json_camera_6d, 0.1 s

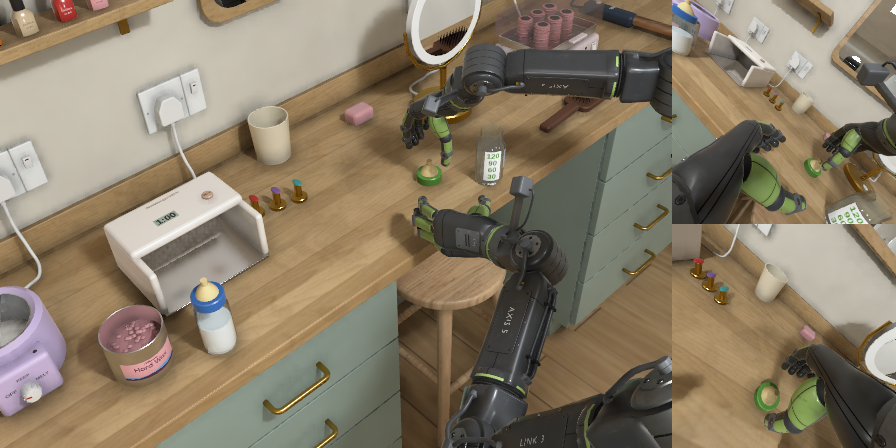R 167 -134 1293, 8 75 65, -66 -45 60, 68, tips 15 5 125, 21 88 125, 4 88 125, -13 89 121, -27 91 109. L 194 -35 1176, 8 -40 91, 99 -7 -11, 83, tips 15 2 124, 21 -96 125, 4 -96 125, -12 -96 121, -28 -95 107. Camera 820, -8 -76 -65
{"right": {"position": [0.167, -0.134, 1.293], "rotation": [-0.747, 0.479, -0.460, -0.659, -0.451, 0.601], "gripper": 0.068, "thumb": [0.015, 0.005, 0.125], "index": [0.021, 0.088, 0.125], "middle": [0.004, 0.088, 0.125], "ring": [-0.013, 0.089, 0.121], "little": [-0.027, 0.091, 0.109]}, "left": {"position": [0.194, -0.035, 1.176], "rotation": [-0.109, -0.914, -0.391, 0.991, -0.069, -0.115], "gripper": 0.083, "thumb": [0.015, 0.002, 0.124], "index": [0.021, -0.096, 0.125], "middle": [0.004, -0.096, 0.125], "ring": [-0.012, -0.096, 0.121], "little": [-0.028, -0.095, 0.107]}}

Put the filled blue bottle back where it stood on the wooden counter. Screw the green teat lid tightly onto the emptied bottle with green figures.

{"right": {"position": [0.167, -0.134, 1.292], "rotation": [-0.747, 0.480, -0.460, -0.660, -0.451, 0.601], "gripper": 0.068, "thumb": [0.015, 0.005, 0.125], "index": [0.021, 0.089, 0.125], "middle": [0.004, 0.088, 0.125], "ring": [-0.013, 0.089, 0.121], "little": [-0.027, 0.091, 0.109]}, "left": {"position": [0.226, -0.065, 1.202], "rotation": [-0.060, -0.898, -0.436, 0.979, 0.032, -0.202], "gripper": 0.083, "thumb": [0.015, 0.002, 0.124], "index": [0.021, -0.096, 0.125], "middle": [0.004, -0.096, 0.125], "ring": [-0.012, -0.096, 0.121], "little": [-0.028, -0.096, 0.107]}}
